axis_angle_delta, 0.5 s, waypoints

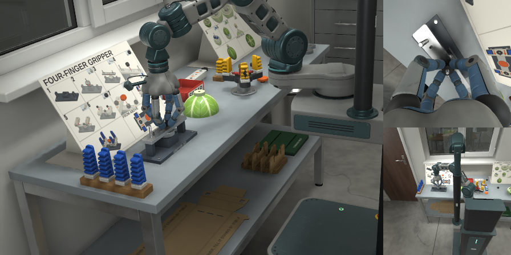R 457 431 85, 0 0 -100, 17 -99 0, 20, tips 0 -19 157, 20 0 157, 0 20 157, -19 0 157. Base. Camera -386 1677 706, 47 -79 -40, -87 -48 -9

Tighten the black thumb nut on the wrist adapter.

position: 0.0 0.0 0.2; rotation: 0.01 0.00 -1.00 16.6; gripper: 3.0; thumb: 0.0 -0.6 0.0; index: 0.6 0.0 0.0; middle: 0.0 0.6 0.0; ring: -0.5 0.0 0.0
base: 0.0 0.0 0.0
